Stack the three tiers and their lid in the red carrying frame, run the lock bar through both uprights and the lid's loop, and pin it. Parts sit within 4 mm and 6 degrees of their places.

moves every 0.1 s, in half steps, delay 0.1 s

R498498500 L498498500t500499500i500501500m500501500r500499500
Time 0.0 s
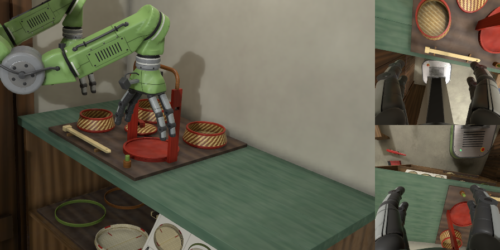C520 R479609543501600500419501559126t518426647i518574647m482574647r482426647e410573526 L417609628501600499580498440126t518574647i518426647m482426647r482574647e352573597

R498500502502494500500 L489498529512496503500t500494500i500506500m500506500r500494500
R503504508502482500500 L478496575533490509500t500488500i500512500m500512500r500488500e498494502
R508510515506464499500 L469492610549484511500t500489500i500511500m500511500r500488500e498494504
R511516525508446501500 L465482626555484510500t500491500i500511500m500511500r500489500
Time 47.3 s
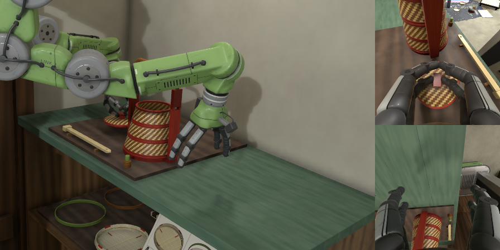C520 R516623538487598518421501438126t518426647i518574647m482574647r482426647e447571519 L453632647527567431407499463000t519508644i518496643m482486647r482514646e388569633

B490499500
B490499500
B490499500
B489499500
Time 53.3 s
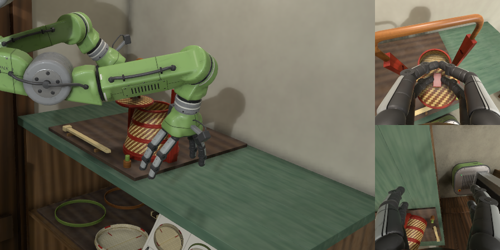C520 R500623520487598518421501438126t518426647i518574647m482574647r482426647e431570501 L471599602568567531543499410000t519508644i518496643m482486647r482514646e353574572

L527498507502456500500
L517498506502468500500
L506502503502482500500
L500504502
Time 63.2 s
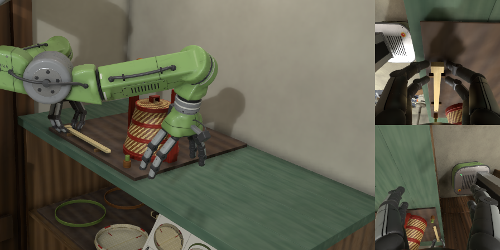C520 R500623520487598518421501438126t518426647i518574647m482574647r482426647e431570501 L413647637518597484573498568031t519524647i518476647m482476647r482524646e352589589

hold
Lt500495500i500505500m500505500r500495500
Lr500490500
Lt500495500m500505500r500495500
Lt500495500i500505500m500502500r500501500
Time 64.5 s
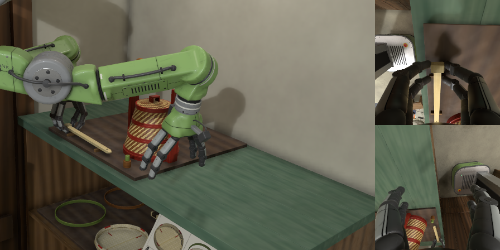C520 R500623520487598518421501438126t518426647i518574647m482574647r482426647e431570501 L413646636505600498574498568023t519519646i518480647m482479647r482517646e353589586

L498498500500500502500
hold
L500500500500500500500
Lt500494498i500508497m500506498r500495498
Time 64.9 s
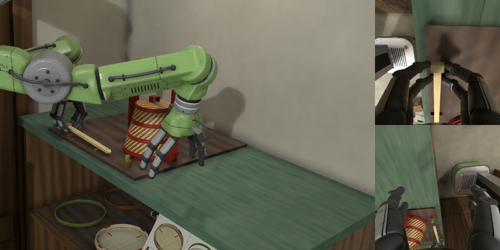C520 R500623521487598518421501438126t518426647i518574647m482574647r482426647e431570501 L413646637503600499574498568023t519519646i518480647m482482646r482516645e354589586

L498498498t500488496i500516494m500514495r500487495
Lt500484494i500523490m500520491r500481492
Lm500517493r500483493
L498496500t500485494
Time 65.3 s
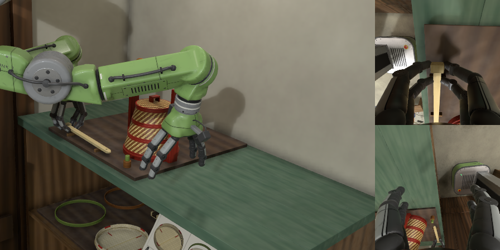C520 R500623520487598518421501438126t518426647i518574647m482574647r482426647e431570501 L413646636503600499574498568020t519518646i518481646m482486645r482513644e354589586

L498492500m500516493
L500486500
L500478500
L498472498
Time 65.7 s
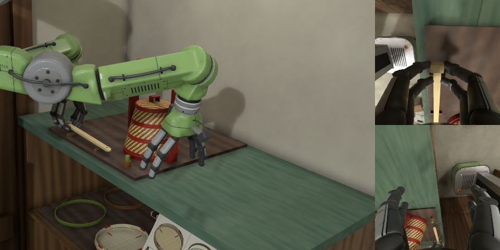C520 R500623520487598518421501438126t518426647i518574647m482574647r482426647e431570501 L413644637504600499574498568020t519518646i518481646m482486645r482513645e354588586

L496470498
L496474498
L498486500
hold
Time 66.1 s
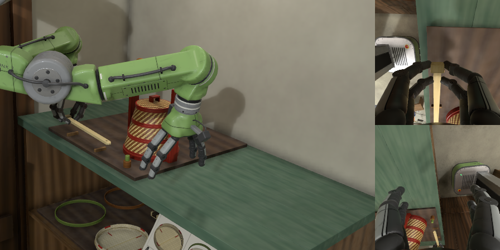C520 R500623520487598518421501438126t518426647i518574647m482574647r482426647e431570501 L413639636504600499574498568020t519518646i518481646m482486645r482513645e354587586

hold
hold
Rt500503500i500497500m500498500r500502500 L497488512e505484508
Rt500508500i500492500m500492500r500508500 L497474528
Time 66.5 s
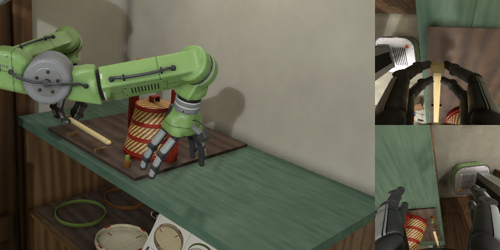C520 R500623520487598518421501438126t518426647i518574647m482574647r482426647e431570501 L413639637503600499574498568020t519518646i518481646m482486645r482513645e354586586

Rt500512500i500488500m500488500r500512500 L496452553498500498500
Rt500510500i500489500m500489500r500511500 L492438573498500498500
Rt500508500i500489500m500489500r500511500 L493424587498500496500
Rt500506500i500489500m500489500r500511500 L495424589
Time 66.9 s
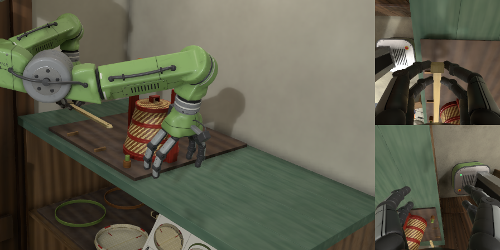C520 R500623520487598518421501438105t518439647i518560647m482561647r482439647e431569501 L412629649504600498574498568020t519518646i518481646m482486645r482513645e358580593

Rt500505500i500489500m500489500r500511500 L505430584500500498500
Rt500506500i500489500m500489500r500511500 L516438577500500498500
Rt500507500i500489500m500489500r500511500 L531448569
Rt500508500i500489500m500489500r500511500 L539456562
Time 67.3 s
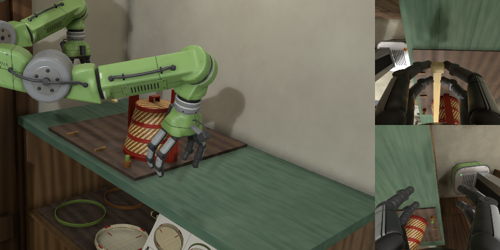C520 R500623521487598518421501438084t518447647i518547647m482547647r482453647e431569501 L415615666506600496574498568020t519518646i518481646m482486645r482513645e364570607

Rt500508500i500489500m500489500r500511500 L537468546
Rt500509500i500488500m500488500r500512500 L531480531
Rt500509500i500488500m500488500r500512500 L521490510
Rt500509500i500487500m500487500r500513500 L512494497
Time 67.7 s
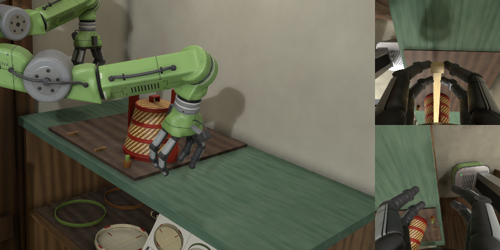C520 R500623521487598518421501438060t518457647i518533647m482534647r482466647e431569501 L422610675506600496574499568020t519518646i518481646m482486645r482513645e372561617

Rt500511500i500493500m500493500r500507500 L503498492
Rt500512499i500494499m500494499r500506499
Rt500513500i500496500m500496500r500504500
Rt500503499i500493498m500493498r500507498
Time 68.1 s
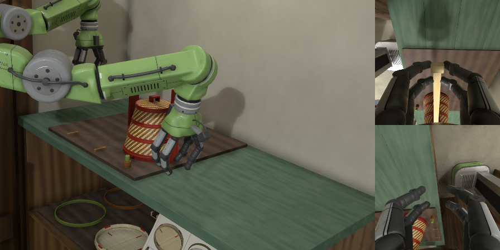C520 R500623520487598518421501438036t518471647i518524647m482524647r482476647e431569501 L423609674506600497574498568020t519518646i518481646m482486645r482513645e373561617

Rt500511496i500479493m500479493r500521493
Rt500504500i500500501m500499500r500501500
Rt500509498i500491497m500491497r500509497 L498498496
Rt500499502i500510503m500510503r500490503 L499498494
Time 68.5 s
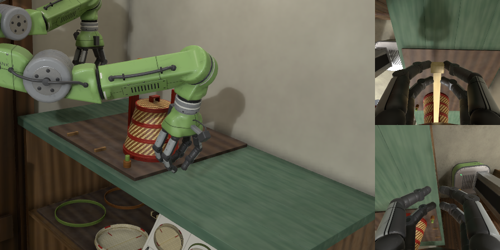C520 R500623521487598518421501438017t518480645i518513645m482513644r482487644e431569501 L423610674506600497574498568020t519518646i518481646m482486645r482513645e373561617

L501498494
L505498493498500500500
L511498487
Rt500499500 L518498478
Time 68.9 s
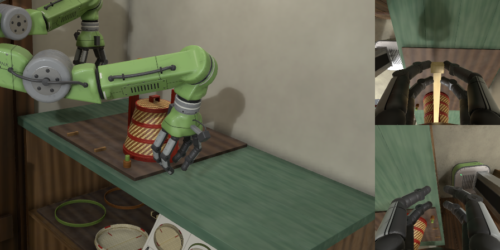C520 R500623520487598518421501438024t518480646i518520646m482520646r482480646e431569501 L424609673506600496574498568020t519518646i518481646m482486645r482513645e373561616

L525498469
L532496460
L539496452
L547498447
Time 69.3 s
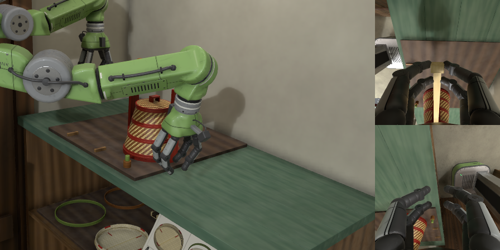C520 R500623521487598518421501438025t518479646i518520646m482521646r482479646e431569501 L430609666506600496574498568020t519518646i518481646m482486645r482513645e375561614

L548500445
L545498449
L538498456500500498500
L536498458
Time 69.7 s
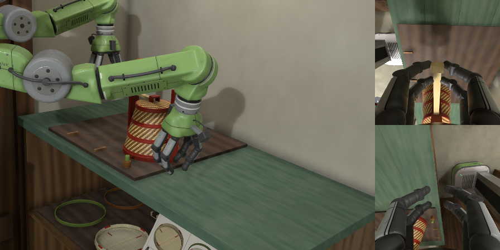C520 R500623520487598518421501438025t518479646i518520646m482521646r482479646e431569501 L440609656506600496574498568020t519518646i518481646m482486645r482513645e379561609

L541498453
L545498449
L546500445
L545500447
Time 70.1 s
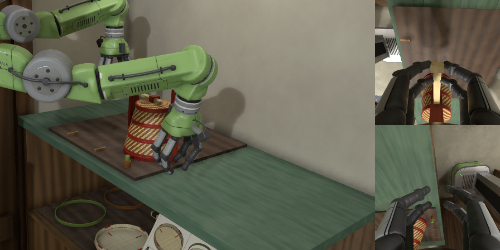C520 R500623520487598518421501438025t518479646i518520646m482521646r482479646e431569501 L449609646506600496574498568020t519518646i518481646m482486645r482513645e383560605

L541500453t500484493i500522491
L532500464
L523498473
L514498480
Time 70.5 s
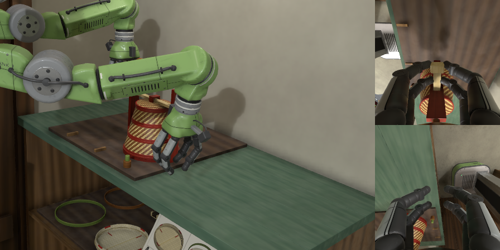C520 R500623520487598518421501438025t518479646i518520646m482521646r482479646e431569501 L458610637506600496573498568020t519517646i518481646m482486645r482513644e388559601

L509498487
L505498491t500491496i500514495m500510496r500491496
Lt500498499i500502499m500502499r500498499
Lt500501500i500499500m500499500r500501500
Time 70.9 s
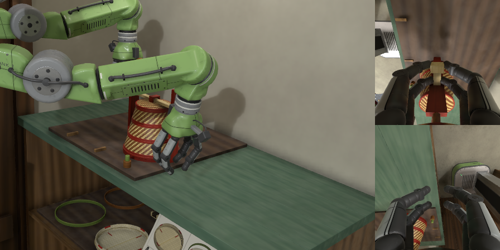C520 R500623520487598518421501438025t518479646i518520646m482521646r482479646e431569501 L460610635506600496574498568021t519518646i518481646m482486645r482513645e390558600

L498498500t500501500i500499500m500499500r500501500
Lt500502500i500499500m500498500r500502500
Lt500502500i500498500m500498500r500502500
Lt500505500i500495500m500493500r500507500
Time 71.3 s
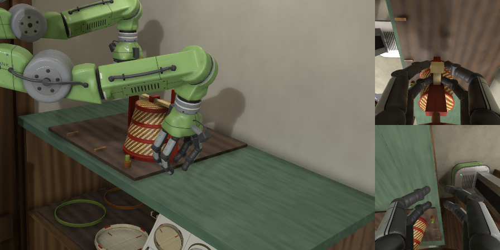C520 R500623520487598518421501438025t518479646i518520646m482521646r482479646e431569501 L460610635506600496574498568025t519520646i518479646m482484645r482515645e390558600

Lt500504500m500493501r500508501
Li500498500m500494501
Lr500504501
L492498503
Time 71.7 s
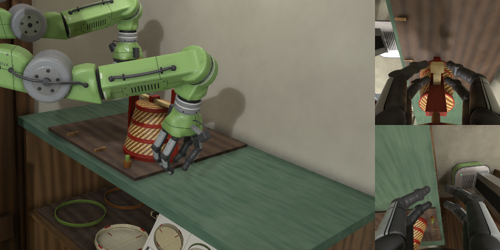C520 R500623520487598518421501438025t518479646i518520646m482521646r482479646e431569501 L460610635506600496574498568034t519525646i518475646m482477646r482523646e390558600

L483498514m500499501r500502501
L471498527
L460498538m500499500
L458500541t500497500i500504500m500505500r500496500
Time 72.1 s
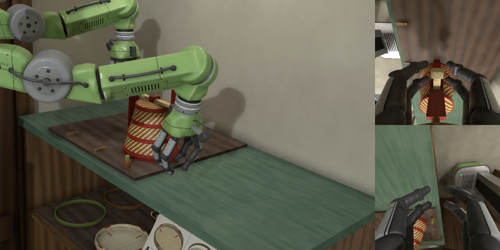C520 R500623520487598518421501438025t518479646i518520646m482521646r482479646e431569501 L457609638507600496573498568033t519525646i518475646m482475647r482525647e388559601

L467500534t500496501m500506500r500495500
L478500520i500504500r500495500
Lt500496500i500504500m500506500r500495500
Lt500494500i500504500m500506500r500495500
